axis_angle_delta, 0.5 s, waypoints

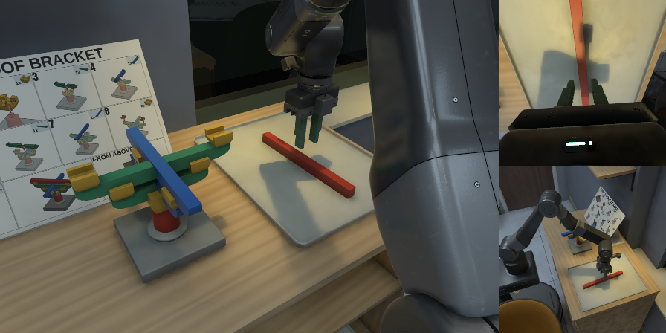R 561 -275 76, 0 0 -100, 7 -100 0, 32. Base. Camera 49 217 488, 68 -46 -57, -55 -84 2

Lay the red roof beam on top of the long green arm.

position: 0.1 0.0 -4.8; rotation: -0.63 -0.66 0.41 0.4
base: 0.0 0.0 0.0
